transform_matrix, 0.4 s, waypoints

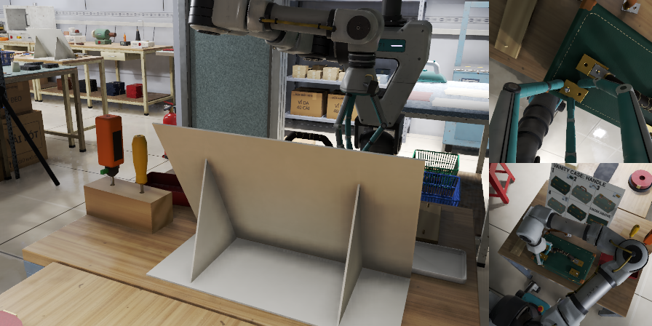R 339 4 901, 0 0 -100, 4 -100 0, 29, tips 0 -20 198, 18 11 199, -18 11 199. Camera 1371 243 1222, -84 -43 -32, -46 89 1
matrix: 0.999 0.043 -0.002 0.339 0.043 -0.999 0.004 0.004 -0.002 -0.004 -1.000 0.901; gripper: 0.029; thumb: 0.000 -0.020 0.198; index: 0.018 0.011 0.199; middle: -0.018 0.011 0.199

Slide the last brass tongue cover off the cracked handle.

matrix: 0.999 0.043 -0.002 0.338 0.043 -0.999 0.004 0.004 -0.002 -0.004 -1.000 0.901; gripper: 0.015; thumb: 0.000 -0.019 0.198; index: 0.014 0.010 0.198; middle: -0.014 0.010 0.198
